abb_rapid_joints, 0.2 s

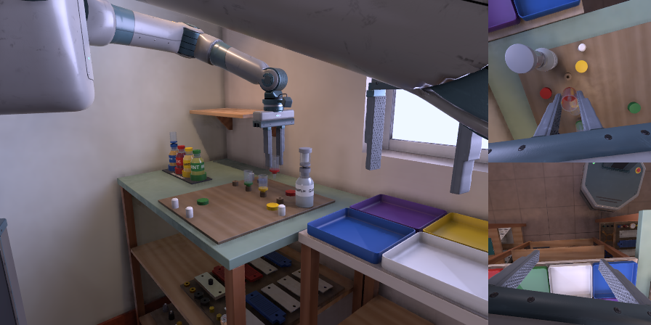R joints 54 51 -46 114 -106 111 -128, 540 -326 251, 0 0 -100, 0 100 0, 128. L joints 91 36 -115 93 89 -65 153, 636 226 143, 1 0 -100, -100 -9 -1, 32. Torso joints 838. Base. Camera 133 -619 374, 41 88 -23, 90 -43 -3
T_ROB_R: MoveAbsJ [53.5,50.8,-46.3,114.4,-105.6,110.9,-127.9], vmax, fine, tool0;
T_ROB_R: g_MoveTo 128.0;
T_ROB_L: MoveAbsJ [90.6,35.9,-114.7,92.9,88.6,-65.3,152.6], vmax, fine, tool0;
T_ROB_L: g_MoveTo 32.0;
Set_torso [837.7];
Set_base [0.0,0.0,0.0];

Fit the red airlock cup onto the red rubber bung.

T_ROB_R: MoveAbsJ [53.6,50.7,-46.3,114.4,-105.5,111.0,-127.9], vmax, fine, tool0;
T_ROB_L: MoveAbsJ [93.5,41.2,-114.6,96.3,90.2,-67.7,146.3], vmax, fine, tool0;
T_ROB_L: g_MoveTo 27.0;
